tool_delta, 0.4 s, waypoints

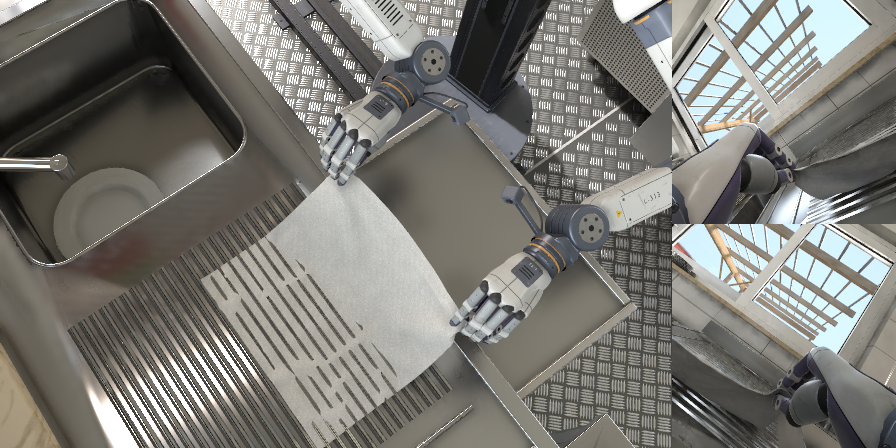R 30 1063 459, -49 64 -59, -41 -77 -49, 0, tips 16 38 123, 20 49 125, 5 45 125, -13 47 122, -27 49 109. L 206 1064 227, -57 63 -52, 47 77 42, 0, tips 16 -39 126, 23 -50 125, 3 -46 125, -12 -47 122, -28 -49 109. Camera 2056, 2 94 34, 100 -2 0

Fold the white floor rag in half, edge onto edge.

R491552484508500500500t503522491i499485493m500495497r500501500l500500500 L506447485491500500500t502469486i497515493m502505497r500500500l501500500
